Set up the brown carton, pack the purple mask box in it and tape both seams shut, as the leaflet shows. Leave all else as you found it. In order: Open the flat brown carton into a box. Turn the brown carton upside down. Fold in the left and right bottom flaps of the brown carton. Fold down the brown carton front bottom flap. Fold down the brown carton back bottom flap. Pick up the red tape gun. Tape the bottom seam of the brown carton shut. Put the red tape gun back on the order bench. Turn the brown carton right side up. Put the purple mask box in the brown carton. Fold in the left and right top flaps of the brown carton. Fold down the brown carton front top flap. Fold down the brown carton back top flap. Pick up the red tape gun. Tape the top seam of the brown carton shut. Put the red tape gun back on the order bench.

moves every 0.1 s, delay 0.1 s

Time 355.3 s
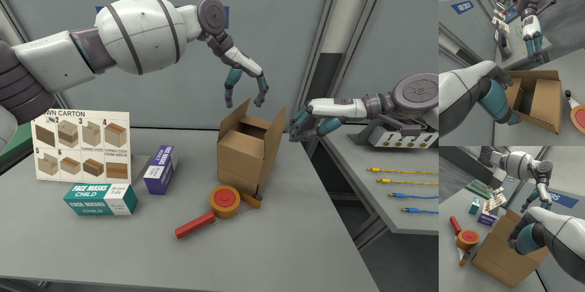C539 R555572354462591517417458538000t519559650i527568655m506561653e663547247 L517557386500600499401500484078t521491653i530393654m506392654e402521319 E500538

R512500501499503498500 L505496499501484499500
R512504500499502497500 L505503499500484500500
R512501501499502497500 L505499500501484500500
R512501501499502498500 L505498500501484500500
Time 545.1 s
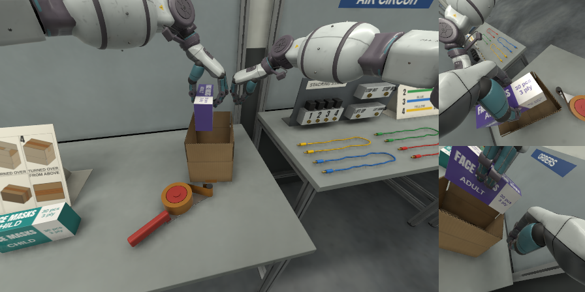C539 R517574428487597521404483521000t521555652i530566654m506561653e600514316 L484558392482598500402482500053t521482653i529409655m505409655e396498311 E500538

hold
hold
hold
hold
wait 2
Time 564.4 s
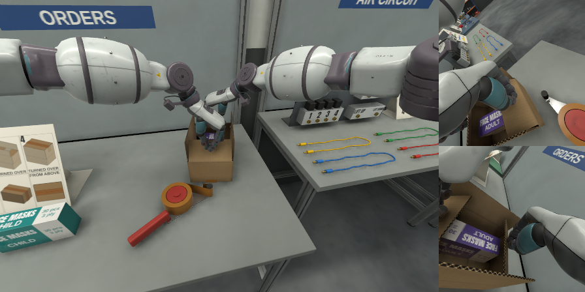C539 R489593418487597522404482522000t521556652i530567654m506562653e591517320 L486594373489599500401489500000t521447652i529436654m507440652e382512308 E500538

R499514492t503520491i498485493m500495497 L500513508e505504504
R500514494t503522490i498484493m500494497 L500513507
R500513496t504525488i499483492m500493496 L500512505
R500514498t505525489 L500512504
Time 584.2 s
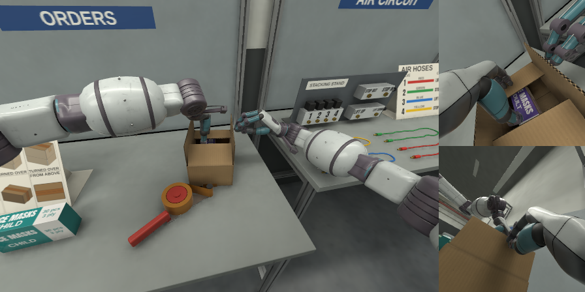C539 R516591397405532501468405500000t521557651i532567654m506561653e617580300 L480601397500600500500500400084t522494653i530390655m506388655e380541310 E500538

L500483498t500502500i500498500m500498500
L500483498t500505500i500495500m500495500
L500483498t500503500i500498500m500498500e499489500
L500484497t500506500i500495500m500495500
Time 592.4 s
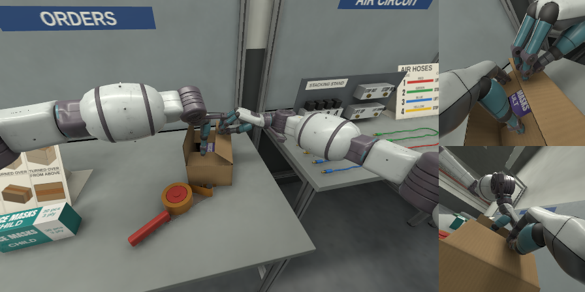C539 R499594397420560501440420500000t521557651i532566654m506561653e614568307 L480605395500600502500502400119t520512652i529371654m505371653e379543310 E500538

R490510501500500491500i497483492
R492510502500500492500
R494510502500500494500
R496508502500501496500
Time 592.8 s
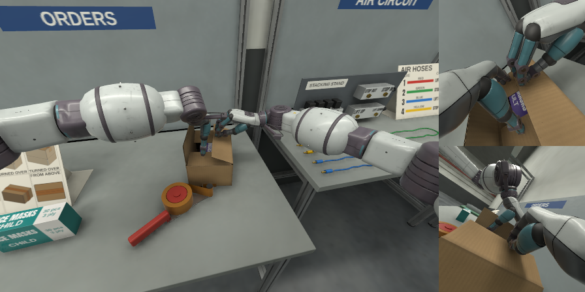C539 R496597397428569501431428500000t520557651i529568654m506561653e613562309 L480605395500600502500502400119t520512652i529371654m506371653e379543310 E500538

hold
hold
R500503502
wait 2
R498506502500500497500
R496509502500500494500e496488505
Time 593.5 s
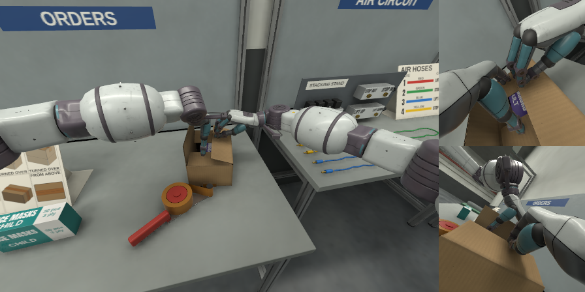C539 R496598397430571502429430500000t520558651i528568654m506561653e613561309 L480605395500600502500502400119t520512652i529371654m506371653e379543310 E500538

R495510502500500493500
R496510502500500494500
R497510502500500495500
R498509502500500496500
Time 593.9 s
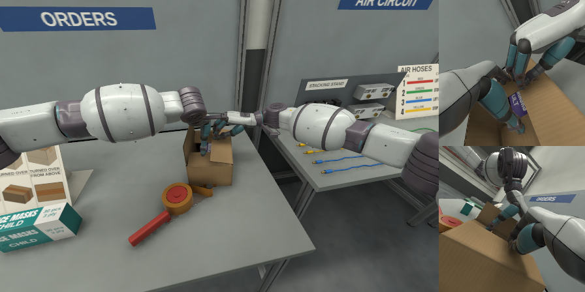C539 R494601397436577502423436500000t520558651i528568654m506561653e612557311 L480606396500600502500502400119t520512652i529371654m506371653e380543310 E500538

R499508501499500497500
R499507501 L499508500
R500507502
R500507502 L499507501
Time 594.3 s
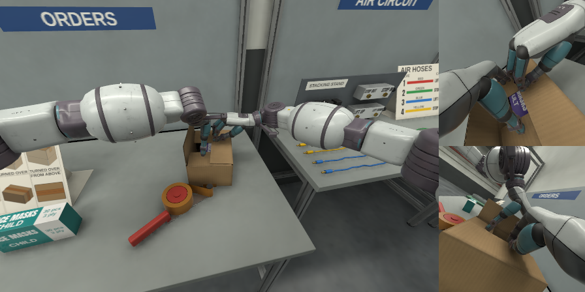C539 R494603397439579501421439501000t520558651i528568654m506561653e611556312 L480605395500600502500502400119t520512652i529371654m506371653e379543310 E500538

L500505501
L500501501
L500494501
R500506501 L500486501t501495502i500510501m500504501
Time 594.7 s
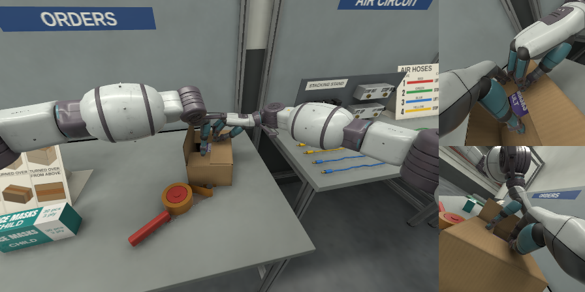C539 R494603397438579501421438501000t520558651i528568654m506562653e611556312 L480605395500600501500501400119t520512652i529371654m506370654e379543310 E500538

L499477499499502500500t501486504i500517502m500508501
L498470498499504500500t501475505i500522502m500511501
R500501501500500500500 L500508501500499500500t501470504i500520501m500511501e501503501
L501523503t500476501i500515500m500509500
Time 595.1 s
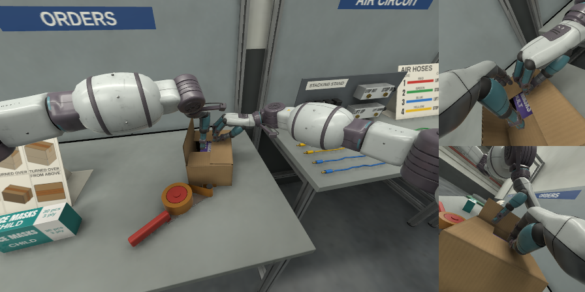C539 R494603397438579501421438501000t520558651i528569654m506562653e611556311 L480596395500600500497500400097t522500655i529388656m506378655e378540309 E500538

Lt500484499i500510499m500507500
Lt500490497i500507498m500506499
Lt501490496i500510498m500510499
Lt499529497i501505499m500501499
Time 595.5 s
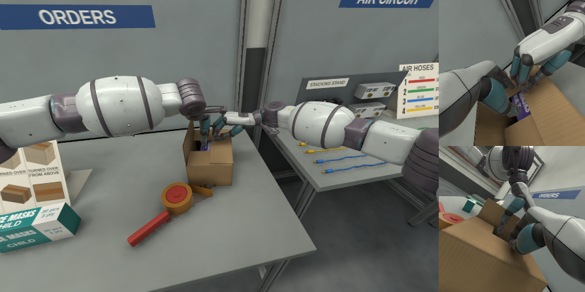C539 R494602397438579501421438501000t520558651i528568654m506562653e611555311 L480601395500600500499500400057t522474656i529405655m506388655e379541309 E500538

Lt499529499i501504500m500502500
R500503500 Lt499522499m500503500
Lt500501499m500508500
Lt500492499m500510500
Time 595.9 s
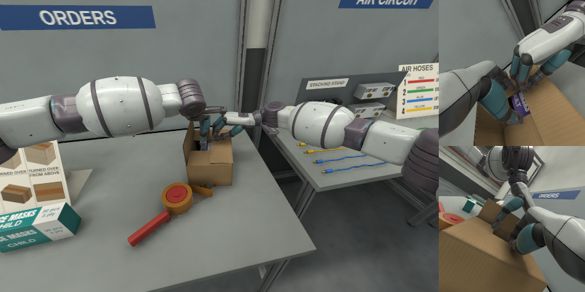C539 R494602397438579501421438501000t520558651i528568654m506562653e611555311 L480601395500600500499500400074t521496654i530411654m506392654e379541309 E500538

Lt500489500m500511500
Lt500489500m500511500
Lt500489500m500506500
Lt500489500m500504500
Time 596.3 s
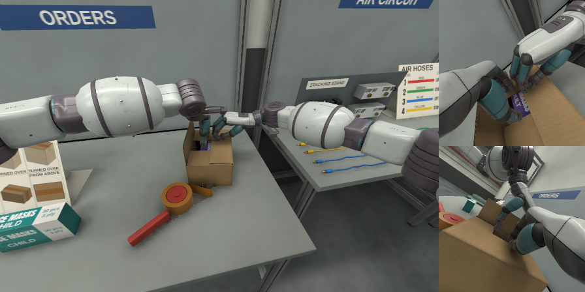C539 R494602397438579501421438501000t520558651i528568654m506562653e611555311 L480601395500600500499500400057t521486653i530411655m506406654e379541309 E500538

Lt500493500m499500500
Lt501490498i499508498m500505499
Lt500501500i499500500m500500501
Lt500499500i500499500m500502500
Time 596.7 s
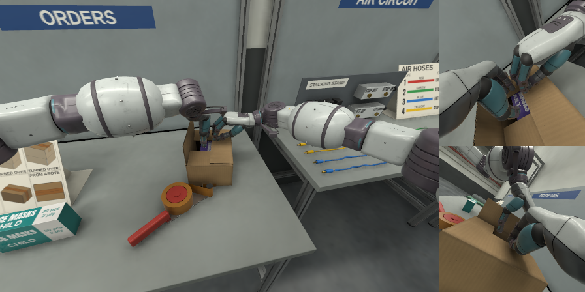C539 R494602397438579501421438501000t520558651i528568654m506562653e611555311 L480601395500600500499500400043t522475653i530413654m506410654e379541309 E500538

L500500500t500499500i500499500
R502504500 L500497500t501486498i500508499m500504499
R503506499 L500493499500501500500t500499500i500499500m500501500
R504507499 L500487498500502500500t499499500i500499500
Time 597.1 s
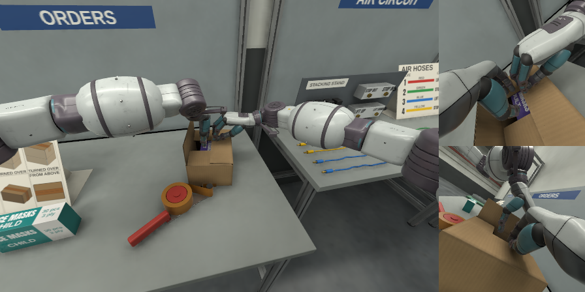C539 R494602397438579501421438501000t520558651i528568654m506562653e611556311 L480600395500600500499500400037t522471652i530415654m506412654e379541309 E500538

R504508499 L500482497499503500500t499505501i500494501
R504508499 L500477497499504500500
R503507499 L500474497500506500500e495485496
L500473496500507500500
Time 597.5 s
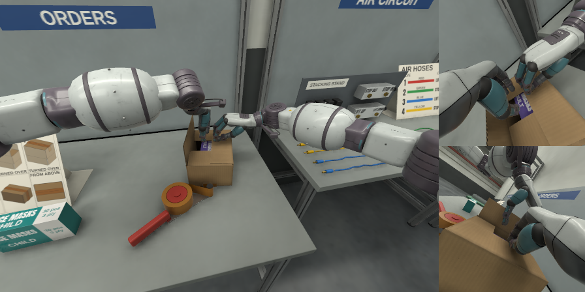C539 R495603397438578501422438501000t520560650i528569655m506562653e612556311 L480595394500600500496500400038t522471653i530413654m506412654e378538309 E500538

L500474495499508500500
L499480494499509500500
L498483496500510500500
L497488496500511500500
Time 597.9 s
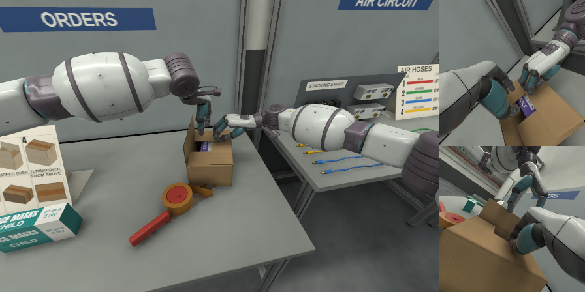C539 R495604397438578501422438501000t520560650i528569655m506563653e612557311 L480585392500600500485500401039t521472653i530412654m506412654e375534307 E500538

L497491495499512500500
L497493495499514500500
L496496495499514500500e489498492
L496498495500515499500
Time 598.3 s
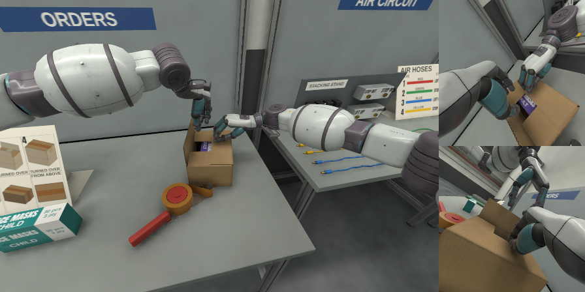C539 R495604397438578501422438501000t520560650i528569655m506563653e612557311 L478579389499600500466499406039t521472653i530412654m506412654e372533304 E500538

L496498495500515499500
L495498495500516500500
L495499494499517500500
L496500494499518499500
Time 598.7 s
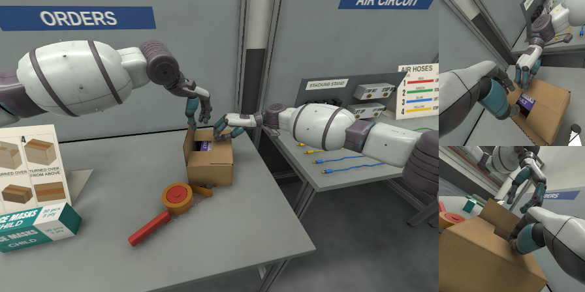C539 R495604397438578501422438501000t520560650i528569655m506563653e612557311 L477577387499600500448500414039t521472653i530412654m506412654e367533301 E500538

L495499493499518499500e493503494
L494497493500518499500
L494493492500518499500
L494494491499519500500
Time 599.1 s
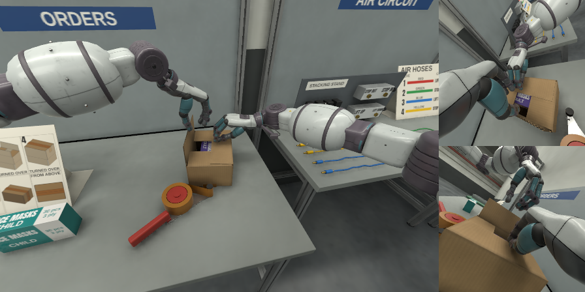C539 R495604397438578501422438501000t520560650i528569655m506563653e612557311 L475577384500600500428500431039t521472653i530412654m506412654e364535298 E500538

L493492491499519500500
L493491491500519499500
L493490490500518499500e498501498
L494492490499517499500
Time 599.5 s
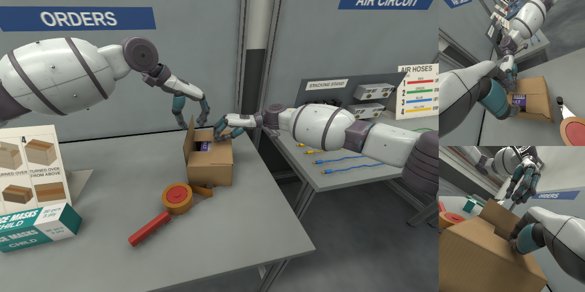C539 R495604397438578501422438501000t520560650i528569655m506563653e612557311 L472573379501600501410501457039t521472653i530412654m506412654e363538297 E500538

L494493491499517499500
L495497492499516500500
L495500493499514500500
L496504493499512500500
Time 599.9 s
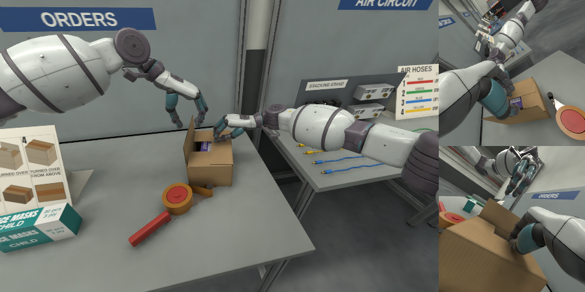C539 R495604397438578501422438501000t520560650i528569655m506563653e612557311 L469570375503600501402503480039t521472653i530412654m506412654e363539297 E500538

L496508494499511500500
L497514496499509500500e500506500
L498519497499507500500
L498524498500504500500
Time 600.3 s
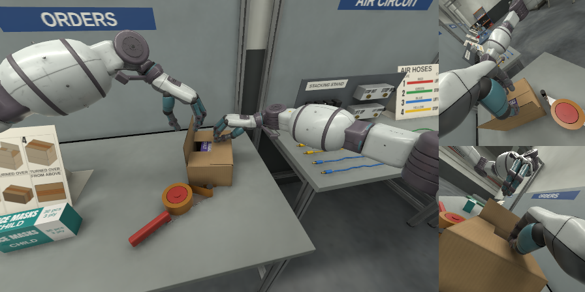C539 R495604397438578501422438501000t520560650i528569655m506563653e612557311 L468573372503600500400503497039t521472653i530412654m506412654e363542297 E500538

L499526499500502500500
L500526500
L501523501e499507499
L501520501
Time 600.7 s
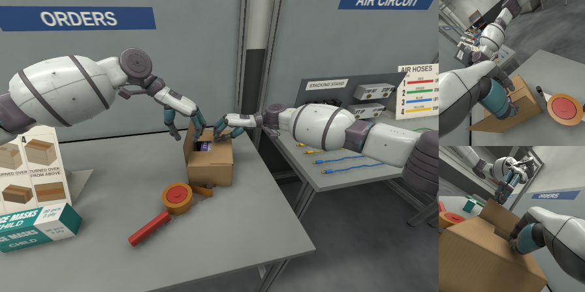C539 R495604397438578501422438501000t520560650i528569655m506563653e612557311 L467582371503600500400503501039t521472653i530412654m506412654e363547296 E500538

L500515501
L500510501
L500506501
L500503500
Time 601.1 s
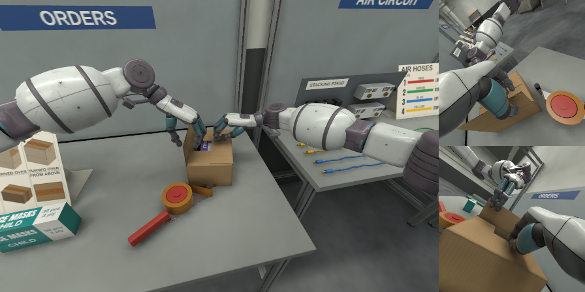C539 R495603397438578501422438501000t520560650i528570655m506563653e612556311 L467588371503600500400503501039t521472653i530412654m506412654e362548296 E500538

hold
hold
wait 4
L501501501
L501501502
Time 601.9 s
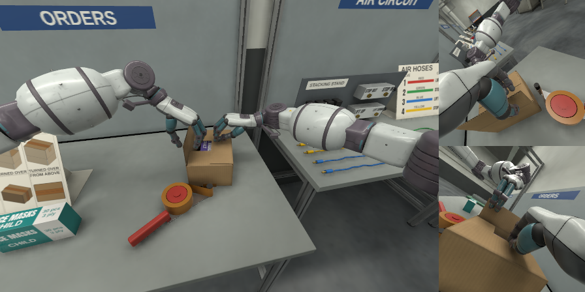C539 R495603397438578501422438501000t520560650i528570655m506563653e612556311 L467590371503600500400503501039t521472653i530412654m506412654e362549295 E500538

hold
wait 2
R501508500 L501500501
R501510500 L502500501
Rt505520491 L504501501
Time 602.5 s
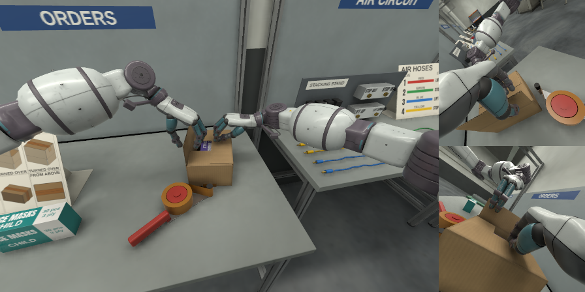C539 R495603397438578501422438501000t520560650i528570655m506563653e612556311 L467590371503600500400503501039t521472653i530412654m506412654e362549296 E500538

L505501501
L505501501
L506501501
L508501501
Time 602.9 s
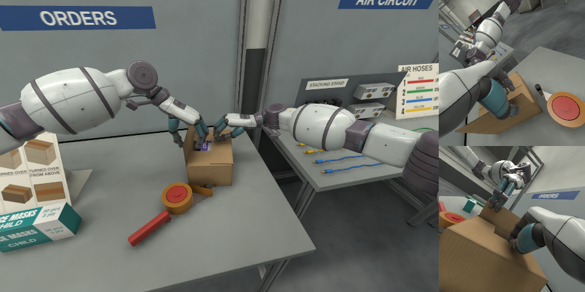C539 R495604397438578501422438501000t520561650i528570655m505563654e612557311 L469589371503600500400503501039t521472653i530412654m506412654e363549297 E500538

L510501501
L511502501
L512503501
L514505501t500497500e507499505
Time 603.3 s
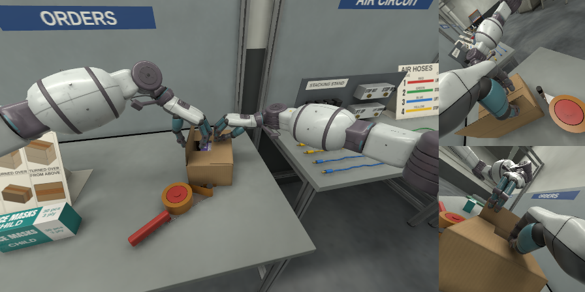C539 R496604397438578501422438501000t520561650i528570655m505563654e612557311 L473590371503600500400503501042t521475653i530412654m506412654e365549299 E500538

L515507501t500495500
L515509501t501493500
L515513501t500491499
L514515502t500491499
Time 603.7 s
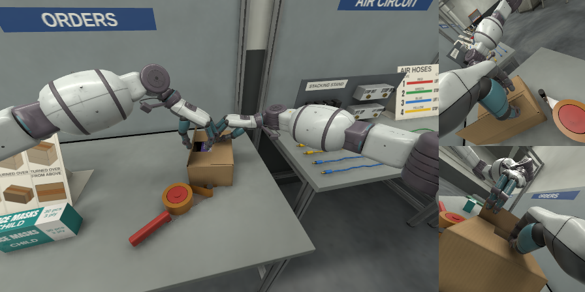C539 R496605397438578501422438501000t519561650i528570655m505563654e612557311 L478592371503600500400503501045t521477654i530412654m506412654e368550301 E500538

L512516502t500491499
L510515501t500492499
L509515501
L507515501
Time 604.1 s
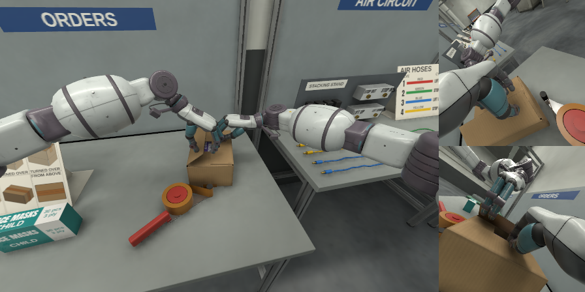C539 R496605397438578501422438501000t520561650i528570655m505563654e612557311 L483596371502600500400502501040t522472653i530412654m506412654e371552303 E500538

L506515501e501504501
L504514501
L503513501
L502511502t500495500
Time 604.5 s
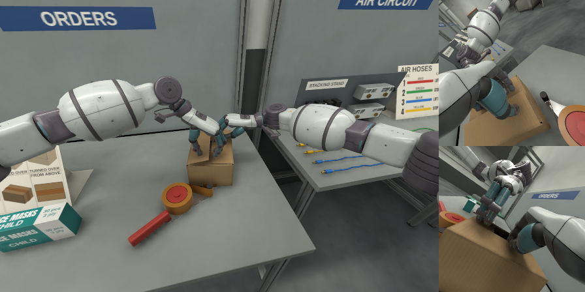C539 R496604397438578501422438501000t519561650i528570655m505563654e612557311 L485600371502600500400502501039t521472653i530412654m506412654e372553304 E500538

L502510501
L501509501
L501508501
L500508501
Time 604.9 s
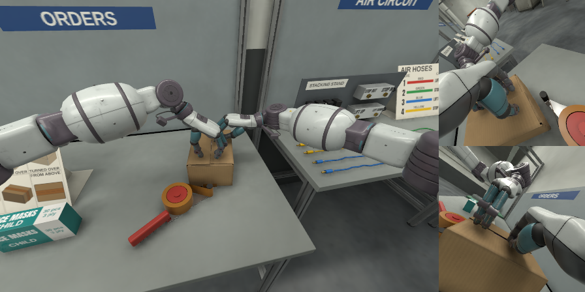C539 R496604397438578501422438501000t520561650i528570655m505563654e612557311 L485602371502600500400502501038t521471654i530412654m506412654e372554304 E500538

L500507501t500497499
hold
L501507501
Lt501498500
hold
Lt501498500
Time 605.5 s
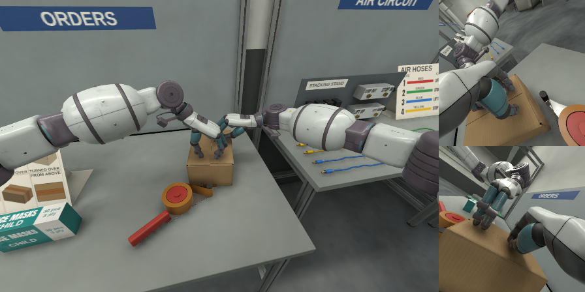C539 R496604397438578501422438501000t520561650i528570655m505563654e612557311 L486602371502600500400502501038t521471653i530412654m506412654e373554304 E500538

hold
Lt501498500
Lt501499500
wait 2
L500508501499500500500t501499500
L500509501499500501500
L501510501500500502500t501500500
L501510501
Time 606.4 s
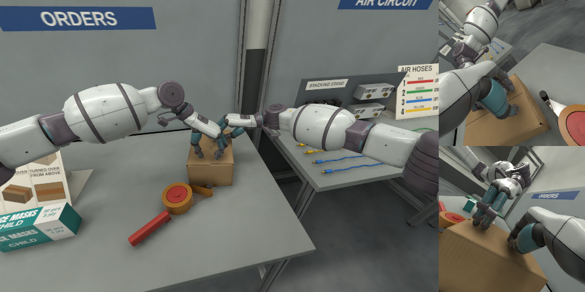C539 R496604397438578501422438501000t520561650i528570655m505563654e612557311 L486603371501600500400501501038t521471653i530412654m506412654e373554304 E500538

L500511501500500501500
R500509501499499499500
R501508501 L499511501499500501500
R502505501
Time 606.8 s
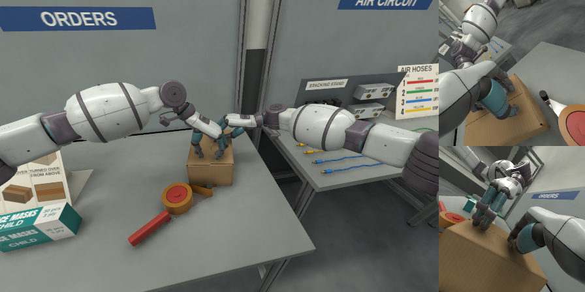C539 R496604397438578501422438500000t519561650i528570655m505563654e612557311 L486603371499600500400499501039t521472653i529413654m506412654e374554305 E500538

R505499501 Li501499501
R509493501 L499511501i501498501
R512486501
R513481500t505521490 Lt501500500
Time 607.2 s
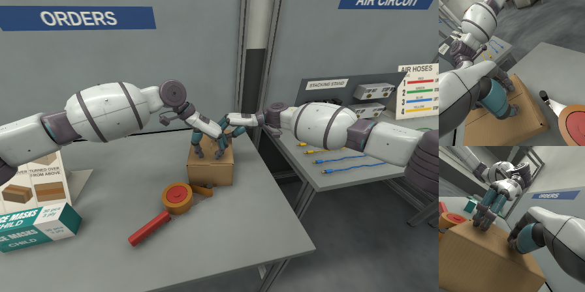C539 R498602397438579500421438500000t520560651i528570655m506562653e613556310 L486603371499600500400499501039t521472653i530413654m506412654e374553305 E500538

R517479499501501501500
R521480498502503502500 Li500497501
R525482495503506504500
R527486492504509505500
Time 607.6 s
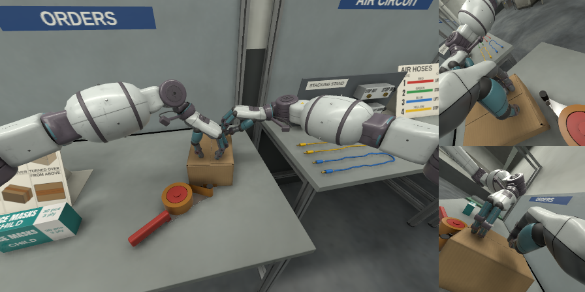C539 R504594396437578503422437501000t520560651i528570655m506562654e620552307 L486603371499600500400499501039t522472653i530413654m506412654e374553305 E500538

R527490489505511506500 Lt501499501
R527493486506513508500 Li500496502
R525498483506514509500
R524502482506515509500 Lt501500500
